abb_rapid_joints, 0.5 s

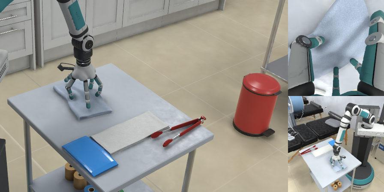R joints 42 53 105 -3 18 16, 436 -339 21, 3 -5 -100, 57 -82 6, 94, tips 0 -60 146, 110 -36 131, 31 43 146, -31 43 146, -110 -35 132. Torso joints 788. Camera -1278 -594 1179, 83 0 -55, 6 -99 9
MoveAbsJ [41.6,53.4,105.0,-3.3,18.3,16.4], vmax, fine, tool0;
g_MoveTo 94.0;
Set_thumb [0.0,-59.9,146.2];
Set_index [110.4,-35.9,131.3];
Set_middle [30.7,42.6,146.2];
Set_ring [-30.7,42.6,146.1];
Set_little [-109.9,-35.4,131.9];
Set_torso [788.1];

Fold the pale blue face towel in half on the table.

MoveAbsJ [42.0,54.2,103.6,-2.0,18.8,14.7], vmax, fine, tool0;
g_MoveTo 107.7;
Set_thumb [0.0,-62.8,147.0];
Set_index [110.6,-36.1,131.4];
Set_middle [35.9,49.4,146.5];
Set_ring [-36.0,49.4,146.4];
Set_little [-112.8,-36.8,128.9];
